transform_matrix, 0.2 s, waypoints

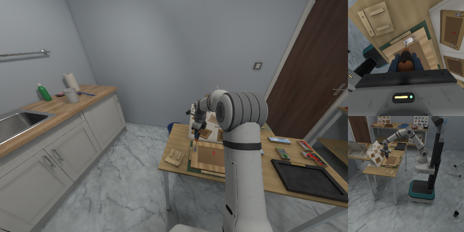R 617 113 987, -1 -1 -100, 90 -43 -1, 33. Base. Camera 11 166 1531, 82 15 -55, 18 -98 0
matrix: 0.432 0.902 -0.014 0.617 0.902 -0.432 -0.007 0.113 -0.013 -0.010 -1.000 0.987; gripper: 0.033
base: 0.000 0.000 0.000

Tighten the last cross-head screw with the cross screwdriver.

matrix: 0.424 0.906 -0.016 0.617 0.906 -0.424 -0.008 0.113 -0.014 -0.011 -1.000 0.989; gripper: 0.001
